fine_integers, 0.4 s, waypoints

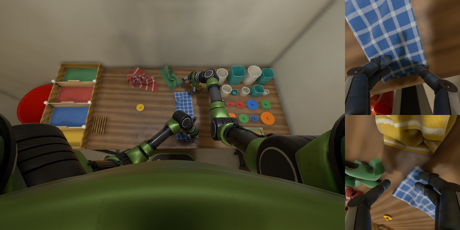R 632 -104 41, 2 32 -95, -70 -67 -24, 53, tips 0 -33 146, 12 40 146, -12 33 146. L 292 -97 36, 4 6 -100, -44 -90 -7, 47, tips 0 32 145, 12 -32 146, -12 -32 146. Base. Head 0 69. Camera 90 -1 905, 36 0 -93, 0 -100 0
63218,-10433,4150,-26171,10672,1556,5290,0,-3347,14570,1152,4041,14621,-1151,3266,14641,29234,-9654,3555,-29977,6926,-365,4673,0,3199,14499,1152,-3202,14617,-1152,-3165,14635,0,0,0,2,12004

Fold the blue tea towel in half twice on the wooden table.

59986,-6538,7196,-29517,4673,37,5009,0,-3368,14559,1152,3316,14639,-1152,3300,14633,29030,-3939,6385,-31394,285,-49,5010,0,3405,14493,1152,-3334,14611,-1151,-3298,14630,4,0,0,2,11989
